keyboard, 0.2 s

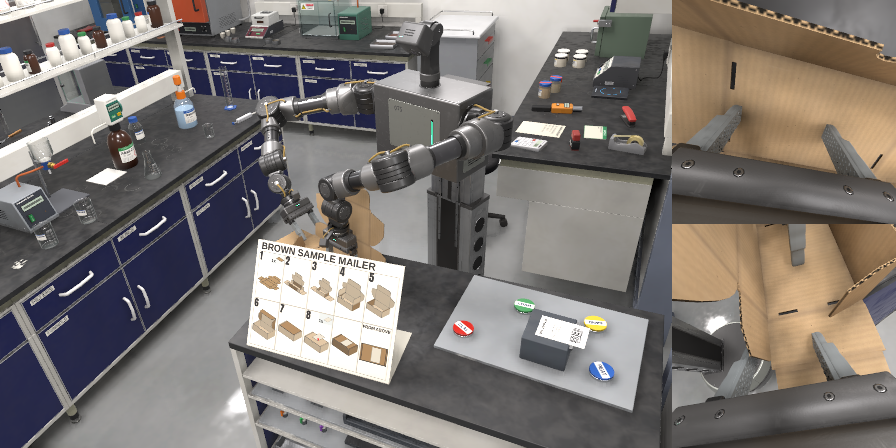R -186 1079 1638, 48 71 -51, -72 -1 -69, 67. L -79 1090 1462, 0 100 0, -69 0 72, 99. Base. Camera 1995, -5 54 84, 100 9 0

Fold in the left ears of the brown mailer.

R> a2 f1 s2
